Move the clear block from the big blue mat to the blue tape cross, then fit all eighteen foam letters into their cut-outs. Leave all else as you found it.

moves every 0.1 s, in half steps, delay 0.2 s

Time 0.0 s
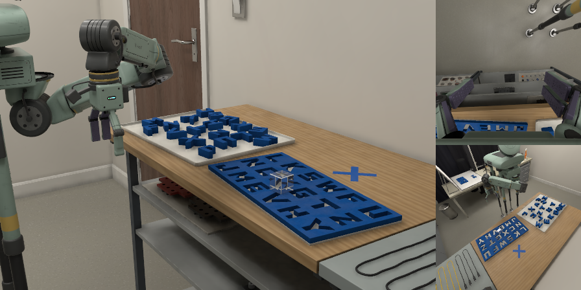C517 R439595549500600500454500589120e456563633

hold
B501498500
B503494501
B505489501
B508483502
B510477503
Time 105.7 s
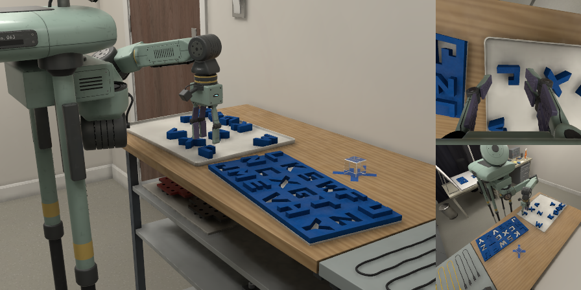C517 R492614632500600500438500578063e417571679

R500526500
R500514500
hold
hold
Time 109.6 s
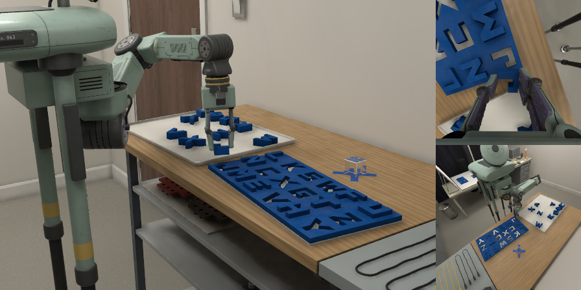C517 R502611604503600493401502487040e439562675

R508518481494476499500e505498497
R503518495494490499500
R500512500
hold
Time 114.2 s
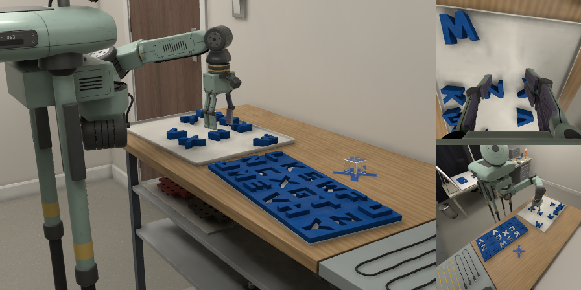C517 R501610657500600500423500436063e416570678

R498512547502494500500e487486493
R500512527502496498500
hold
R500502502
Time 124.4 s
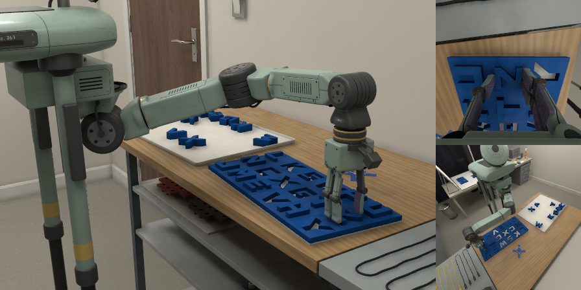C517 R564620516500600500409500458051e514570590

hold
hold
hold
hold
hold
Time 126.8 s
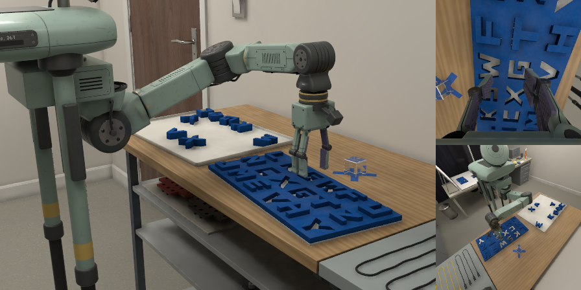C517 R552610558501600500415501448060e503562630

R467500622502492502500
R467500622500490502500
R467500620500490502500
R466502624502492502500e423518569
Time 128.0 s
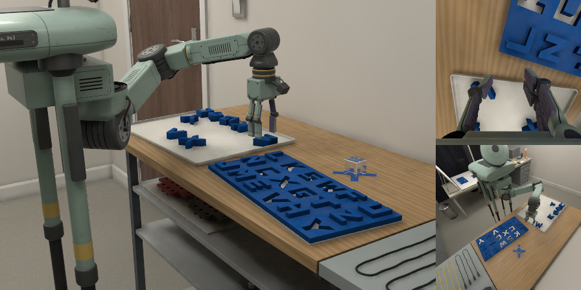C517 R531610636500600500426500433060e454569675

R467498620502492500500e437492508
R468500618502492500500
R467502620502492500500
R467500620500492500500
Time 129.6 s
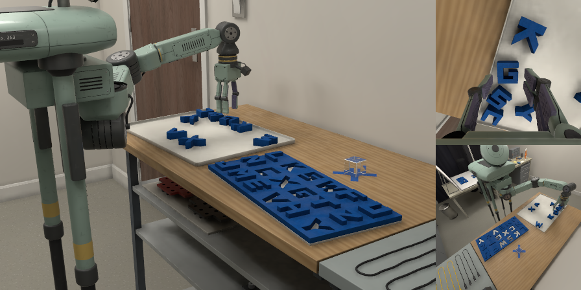C517 R509613716500600499441500419060e428573680

R500504500
R500522500
R500540500
R500540500
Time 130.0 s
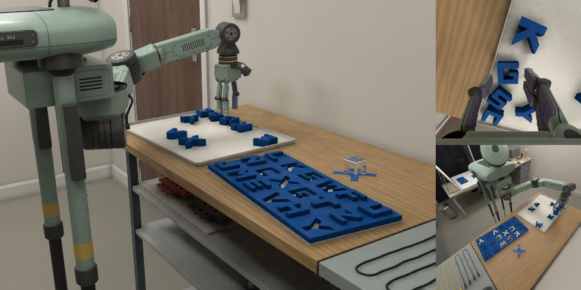C517 R509613716500600500441500419060e428574680

R500528500
R500514500
hold
hold
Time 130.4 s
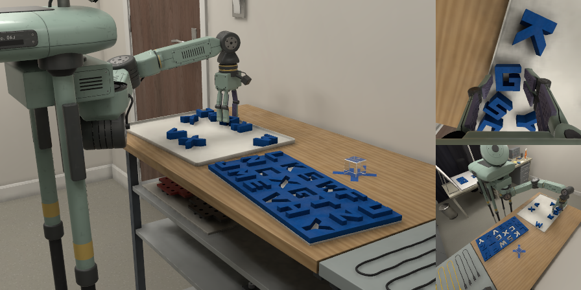C517 R509620716500600500441500419060e427577681

R500498500500500502476
hold
hold
hold
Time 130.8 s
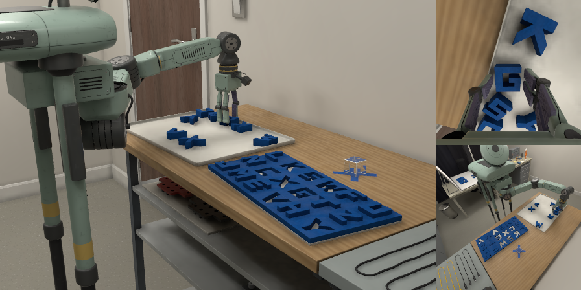C517 R509621716500600500441500419056e427577681

hold
R500502500
hold
hold
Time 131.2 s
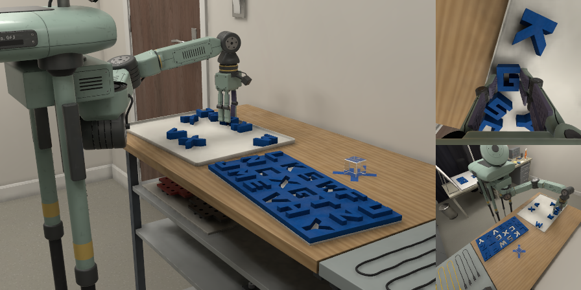C517 R509621716500600500441499419040e428577681

hold
R500498500
R500492500
R500478500
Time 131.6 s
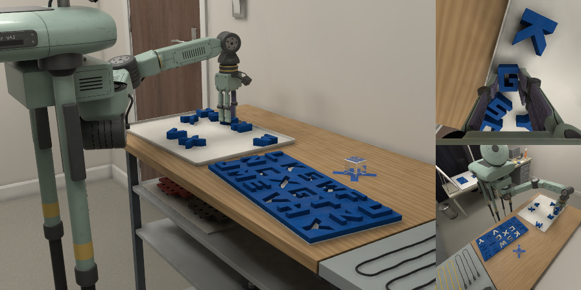C517 R509621715499600500441499419037e428577681

R500468500
R502466500
R500474500
R500486500
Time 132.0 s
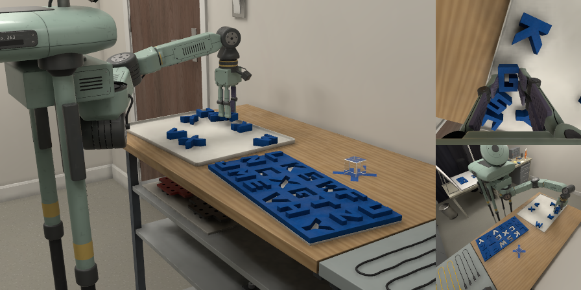C517 R509617716500600500441500419037e428575680

hold
hold
R503492486502496498500
R507486471502492498500
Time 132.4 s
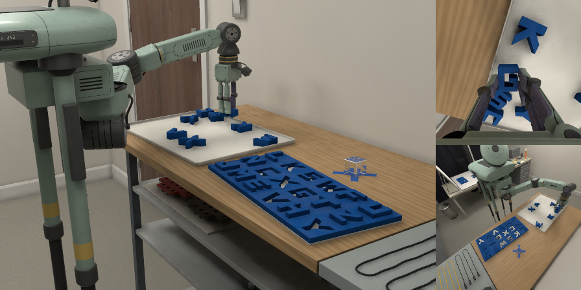C517 R509613716500600500441499419037e429573680

R512484447500490500500
R519490424498486500500
R524494401500482500500
R528496385500478500500
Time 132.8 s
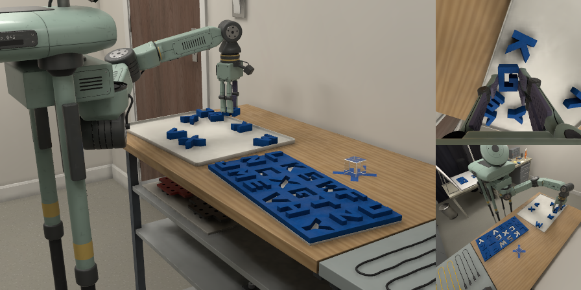C517 R511611707500600501446500416037e428572680

R529498377498478502500
R529500377498478502500
R530500375498478500500
R530500375498478500500
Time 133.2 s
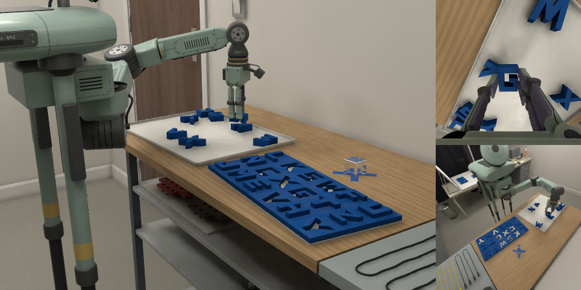C517 R517610683500600501460501408037e428569679

R530500375498478500500
R529500379498478500500
R529500377498478500500
R529500377498478500500
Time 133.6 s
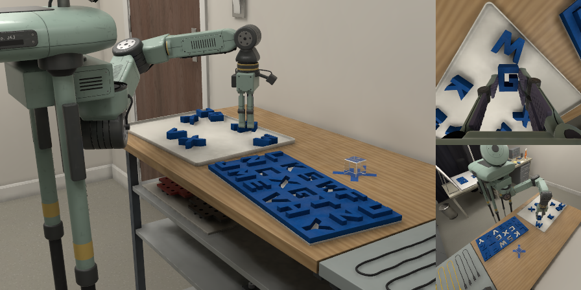C517 R523610657500600501475501403037e435564677

R530500375498478500500e570488481
R530500375498478500500e584508482
R531500378498478500500e584502474
R529500377500478500500e589502467
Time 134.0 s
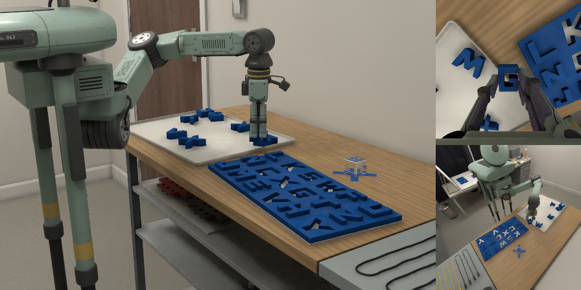C517 R528610634500600501490501401037e448559673

R527500377500476500500e593506459
R529500377498476500500e589498450
R529500377498478500500e593506443
R529498377498478500500e592510436
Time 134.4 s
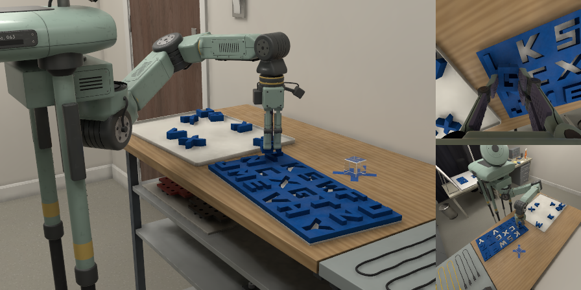C517 R535610604499600501509501400037e467560666

R530500375498478498500e584498427
R529502379500478498500e571486420
R529502377500478500500e579508413
R528506381498478500500e574522414
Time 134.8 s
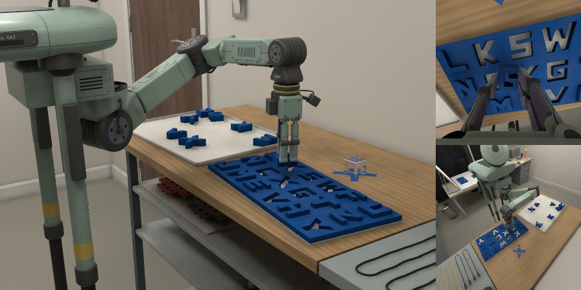C517 R541610578500600501525501403037e486560652

R524516401498480498500e555516426
R519524424498486498500
R511526461498492498500
R505524489
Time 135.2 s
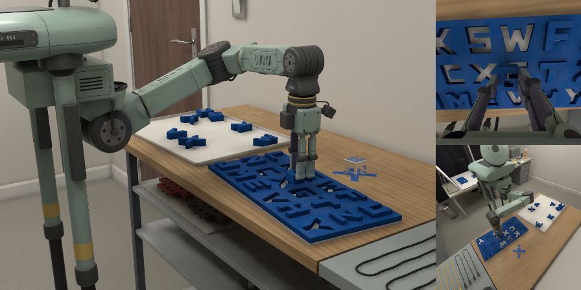C517 R547613555499600501539501408037e501562633

R500514500
hold
hold
hold
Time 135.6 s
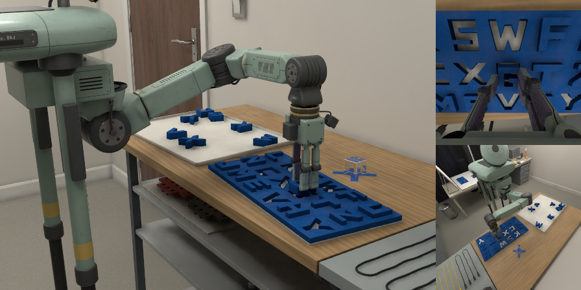C517 R547617551500600500541500409037e504564630

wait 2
R500502502
R502506502
hold
R500502500500500500510
hold
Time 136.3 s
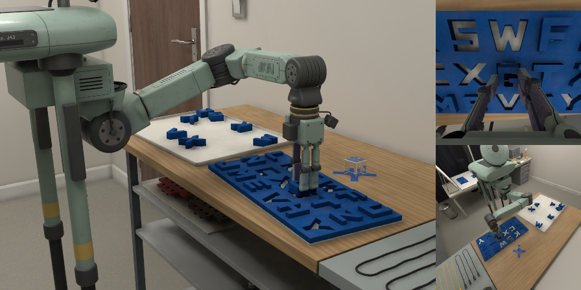C517 R547617552500600500541500409037e503564630

hold
R500502500
hold
hold
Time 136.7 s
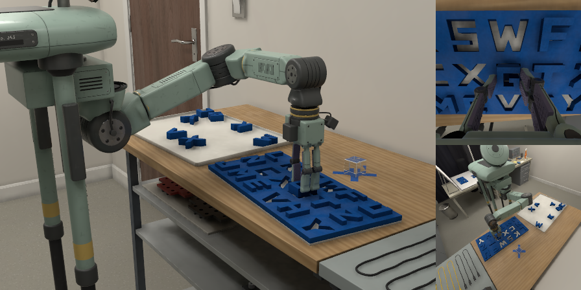C517 R547617552500600500541500409047e503564630

hold
hold
hold
R498500500
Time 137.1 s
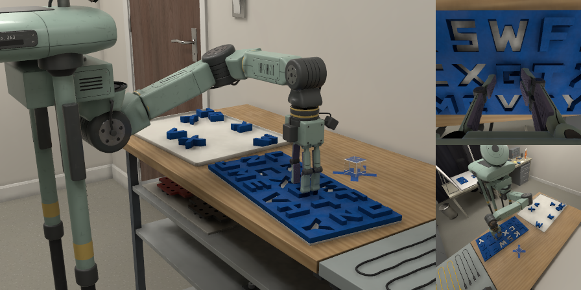C517 R547618552500600500541500409047e503564630

hold
R500500498
R502502498
R504502501
R503500503
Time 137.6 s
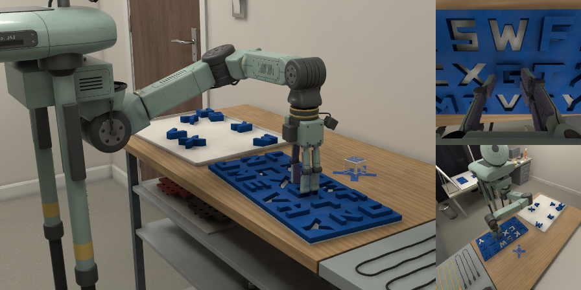C517 R547618552500600500541500409047e503564630

R501500504
R497502503
R496502499
R497502497
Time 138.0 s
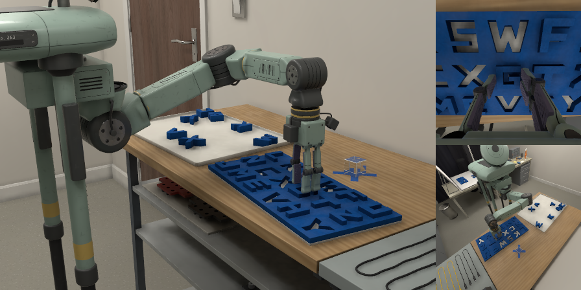C517 R548618552500600500541500409047e504564630

R498506498
R502510498
R502510500
R502512500500498500509
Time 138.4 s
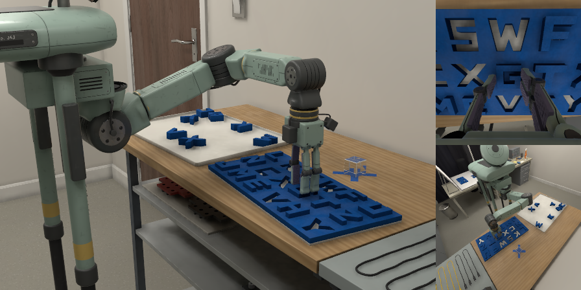C517 R547619552500600500541500409047e503565631

R502512500
hold
hold
hold
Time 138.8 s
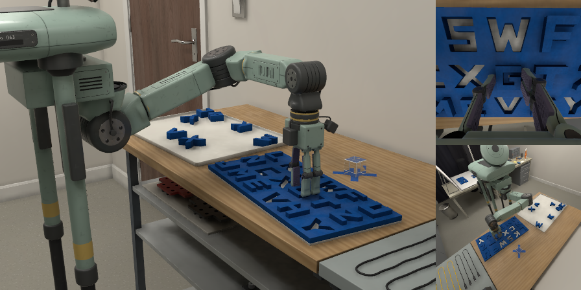C517 R548620552500600500542500409052e504565631

hold
hold
R500486500
R500474502
R498468508
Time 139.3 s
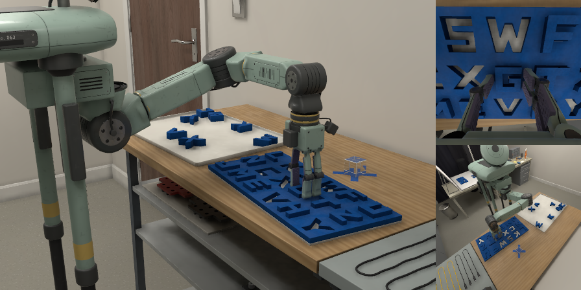C517 R548621552500600500542500409056e504566631

R498468520500498500500
R496468544500494502500
R492468572500490502500
R490478600500488500500
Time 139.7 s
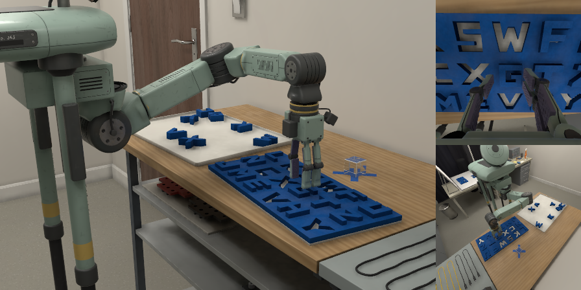C517 R547616553500600500542500409056e502563632

R486490618502486500500
R486498626502486500500
R486500626500486500500e434514577
R488500628500486502500
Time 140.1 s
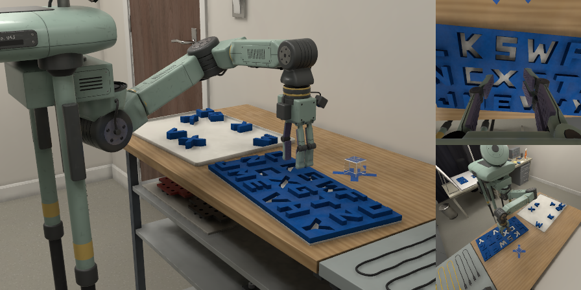C517 R545610574500600500550500414056e492561646

R486500626502486502500
R486500626502486500500
R486500628502486500500
R486502628500486500500
